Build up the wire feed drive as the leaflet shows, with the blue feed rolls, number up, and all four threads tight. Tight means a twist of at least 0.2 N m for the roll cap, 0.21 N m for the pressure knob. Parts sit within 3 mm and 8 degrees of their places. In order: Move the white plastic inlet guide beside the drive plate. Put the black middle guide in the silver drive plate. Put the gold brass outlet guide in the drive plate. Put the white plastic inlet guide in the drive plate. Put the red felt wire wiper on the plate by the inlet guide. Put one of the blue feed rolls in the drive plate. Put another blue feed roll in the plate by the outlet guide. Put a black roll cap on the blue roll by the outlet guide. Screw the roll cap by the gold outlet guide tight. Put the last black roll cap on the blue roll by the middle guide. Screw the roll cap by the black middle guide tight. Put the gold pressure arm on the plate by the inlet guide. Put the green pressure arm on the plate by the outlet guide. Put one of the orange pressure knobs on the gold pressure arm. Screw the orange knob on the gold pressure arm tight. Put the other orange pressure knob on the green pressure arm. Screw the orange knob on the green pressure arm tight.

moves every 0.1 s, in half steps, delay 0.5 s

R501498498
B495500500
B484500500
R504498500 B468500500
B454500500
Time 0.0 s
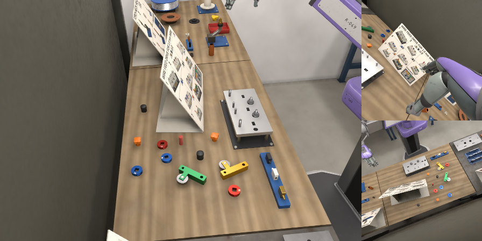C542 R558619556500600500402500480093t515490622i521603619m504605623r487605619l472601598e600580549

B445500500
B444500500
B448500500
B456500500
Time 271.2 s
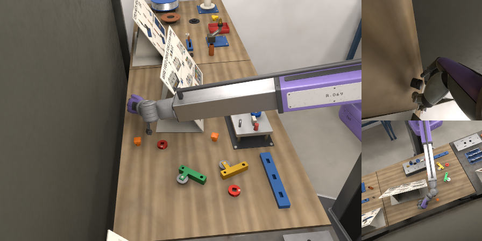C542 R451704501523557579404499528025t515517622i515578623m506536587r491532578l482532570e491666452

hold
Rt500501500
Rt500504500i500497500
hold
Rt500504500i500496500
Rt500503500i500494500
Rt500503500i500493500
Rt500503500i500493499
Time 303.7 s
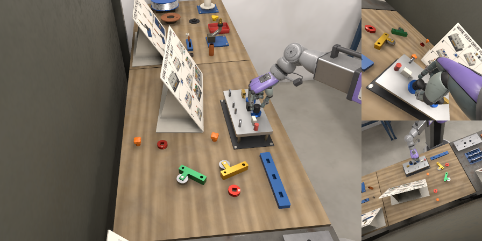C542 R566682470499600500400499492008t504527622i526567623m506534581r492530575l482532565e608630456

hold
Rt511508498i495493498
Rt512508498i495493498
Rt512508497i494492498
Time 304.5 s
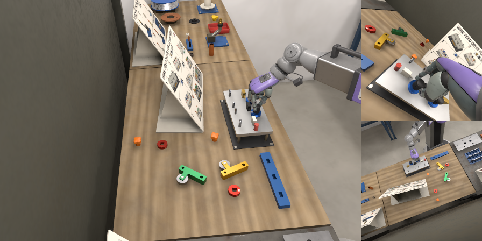C542 R566682470499600500400499492000t503533622i526560622m506534581r492530575l482532565e608630456

Rt503499499i498502500
Rt501495499i499505500
Rt499496500i501504500
Rt495498500i506502500
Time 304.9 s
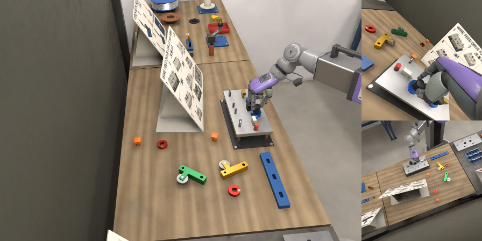C542 R566682471499600500400499492005t511529622i518564623m506534581r492530575l482532565e608630456

Rt488502500i511498500
Rt486506500i514494500
Rt489508500i510493500
Rt497509500i503492499
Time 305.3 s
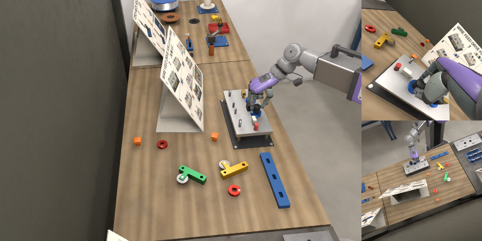C542 R566682471499600500400499492009t515527621i515568623m506534581r492530575l482532565e608630456

Rt504511499i496490498
Rt509512498i494488497
Rt510508499i495492498
Rt510508499
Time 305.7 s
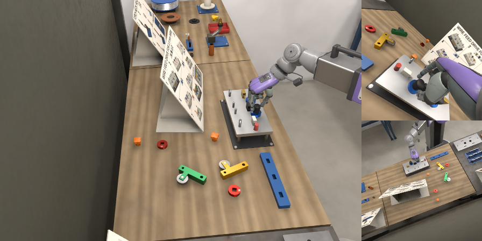C542 R566682470499600500400499492006t501529622i529565623m506534581r492530575l482532565e608630456

Rt511508498i495493498
Ri494493498
Rt512508497i494493498
Rt512509496i493492497
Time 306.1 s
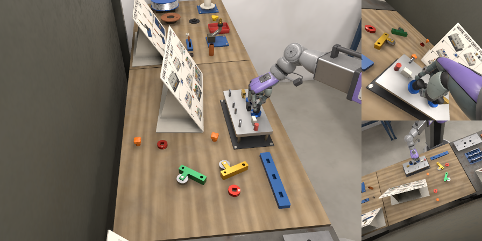C542 R566682471499600500400499492000t501535622i529558622m506534581r492530575l482532565e608630456

Rt512510496i494491497
Rt511511496i495490497
Rt509512496
Rt503500499i497501500
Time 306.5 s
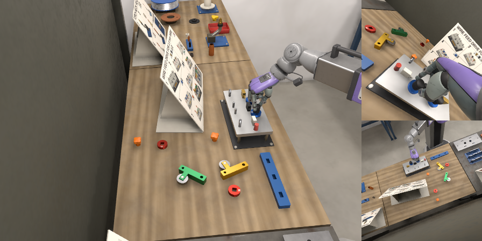C542 R566682470499600500400499492000t504532622i525561623m506534581r492530575l482532565e608630456

Rt502497499i499504500
Rt501496500i499504500
Rt497497500i503503500
Rt491500500i509500500
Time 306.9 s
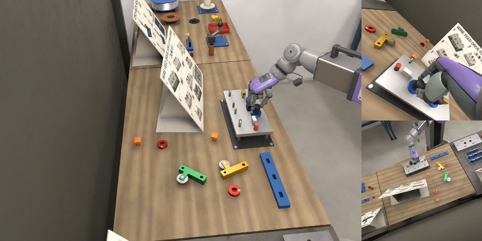C542 R566682471499600500400499492005t512529622i517565623m506534581r492530575l482532565e608630456

Rt486504500i513496500
Rt487507500i513493500
Rt493508500i506492500
Rt502510499i499490498
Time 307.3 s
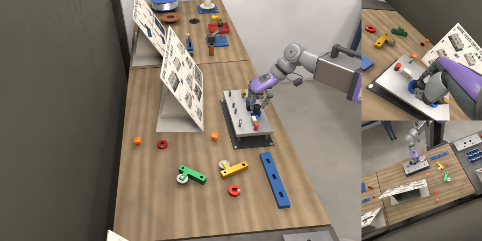C542 R566682470499600500400499492010t515526622i516569623m506534581r492530575l482532565e608630456

Rt508512498i494488497
Rt510512498i494489497
Rt510508499i495493498
hold
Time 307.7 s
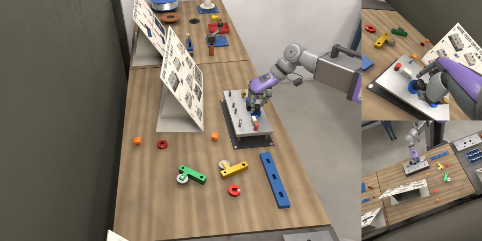C542 R566682470499600500400499492004t499530622i531564623m506534581r492530575l482532565e608630456

Rt511507498i494494498
Rt512508497i494493498
Rt512508496i493493497
Rt512510496i494491497
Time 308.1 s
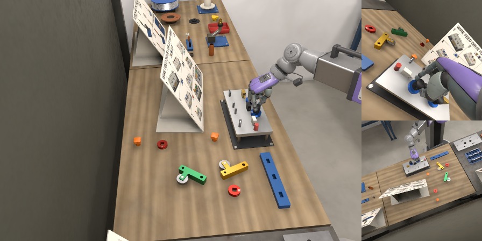C542 R566682470499600500400499492000t501535622i529558622m506534581r492530575l482532565e608630456

Rt511511496i494490497
Rt510512496
hold
Rt502498499i499502500
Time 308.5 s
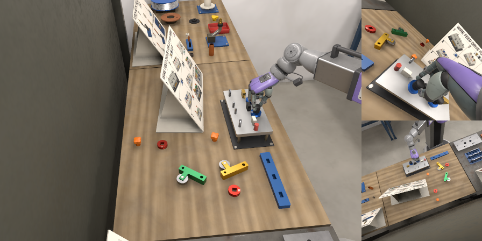C542 R566682470499600500400499492001t505531622i524562623m506534581r492530575l482532565e608630456

Rt500495499i499505500
Rt498496500i501504500
R501500498t493498500i507502500
Rt487503500i512497500
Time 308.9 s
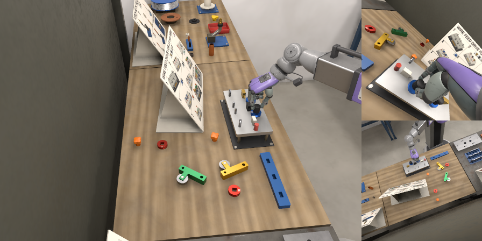C542 R566682471499600500400499492005t514529622i516565623m506534581r492530575l482532565e608630456

Rt486507500i514494500
Rt491508500i509492500
Rt499509500i502492499
Rt506511499i495489498
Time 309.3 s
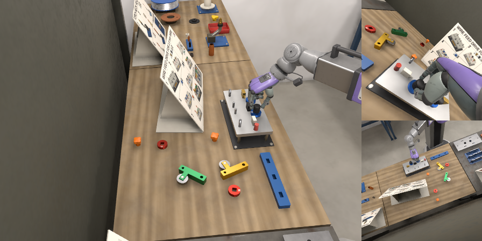C542 R566682470499600500400499492011t514525621i516569623m506534581r492530575l482532565e608630456

Rt509512498i493488497
Rt510508499i495492498
Ri495493498
Rt511508498
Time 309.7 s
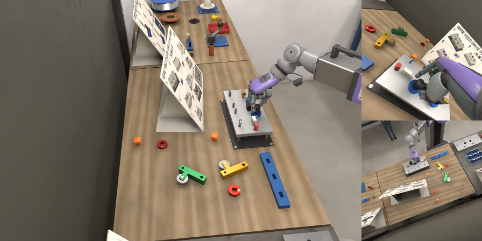C542 R566682470499600500400499492001t499532622i532562623m506534581r492530575l482532565e608630456

Rt511508497i494494498
Rt512508497i494493498
Rt512509496i493492497
Rt511510496i494491497
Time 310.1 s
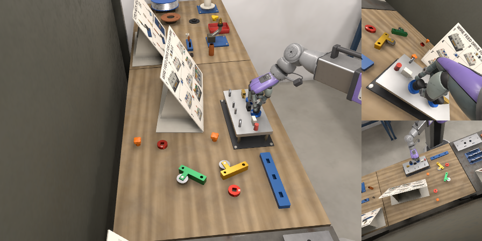C542 R566682470499600500400499492000t501534622i528558622m506534581r492530575l482532565e608630456

Rt510512496
Ri498489498
Rt503499499i498501500
Rt502496500i499504500
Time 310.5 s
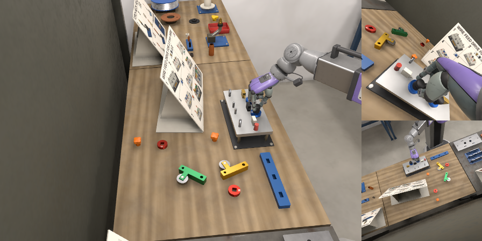C542 R566682470499600500400499492002t507531622i523563623m506534581r492530575l482532565e608630456

Rt501495500i500504500
Rt496497500i504503500
Rt489501500i510499500
Rt485506499i514495499
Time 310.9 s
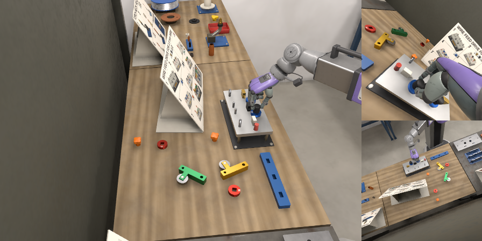C542 R566682471499600500400499492005t514529622i516566623m506534581r492530575l482532565e608630456

Rt487508499i512493499
Rt495508500i504492499
Rt504510500i497490499
Rt509512499i493488498
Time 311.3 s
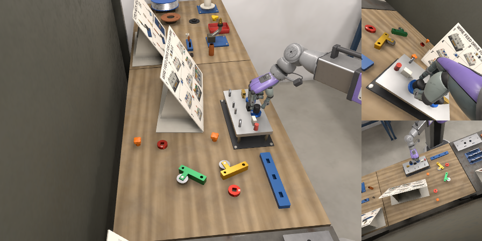C542 R566682470499600500400499492012t512525622i519569623m506534581r492530575l482532565e608630456

Rt510508499
Rt510508499i495493498
Rt510508498
Rt511508497i495494498
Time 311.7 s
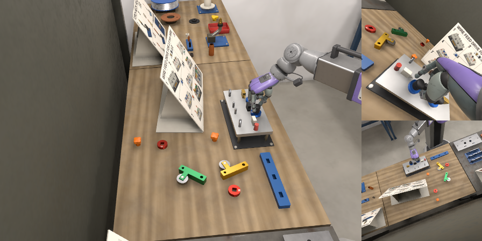C542 R566682470499600500400499492000t499533621i531561622m506534581r492530575l482532565e608630456

Rt512508497i494493498
Rt513509496i494493497
Rt512510496i494492497
Rt511511496i495490497
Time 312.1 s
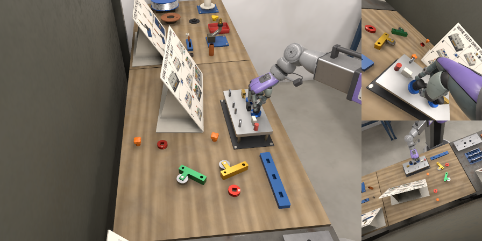C542 R566682470499600500400499492000t502534622i527558622m506534581r492530575l482532565e608630456

Rt509512496i496489497
Rt504500500i497501500
Rt502497500i499503500
Rt501495500i500504500
